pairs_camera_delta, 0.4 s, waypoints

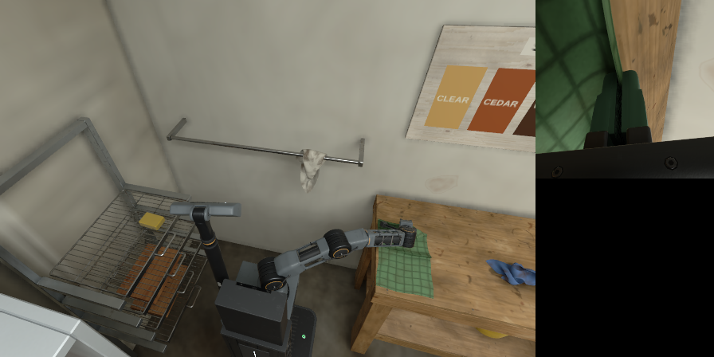R 687 239 1438, 38 -12 92, 4 -99 -15, 2. Camera 2147, -5 -72 -69

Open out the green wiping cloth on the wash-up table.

position x=-44 y=+105 z=-112 rotation rx=+4.0 ry=-6.2 rz=+1.2 grip=-2
